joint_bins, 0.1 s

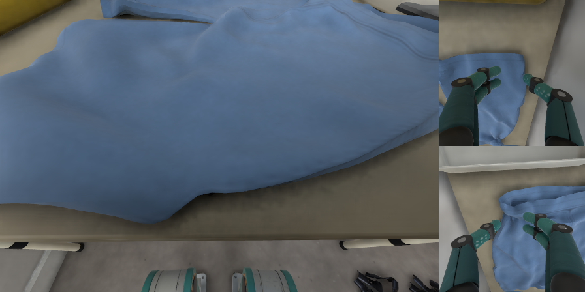R joints 106 52 -56 69 82 -102 -141, 634 -201 85, 0 0 -100, -100 -1 0, 37, tips 0 -27 145, 12 26 146, -12 26 147. L joints 116 45 -73 50 -88 94 31, 676 186 81, 0 0 -100, 100 0 0, 36, tips 0 27 145, 12 -26 146, -12 -26 146. Torso joints 356. Base. Head 0 54. Camera 164 0 87, 58 0 -81, 0 -100 0

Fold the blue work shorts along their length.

126 126 127 125 126 131 126 74 128 128 128 128 128 128 128 128 128 127 123 127 118 127 126 123 75 128 128 128 128 128 128 128 128 128 128 128 128 128 128 128
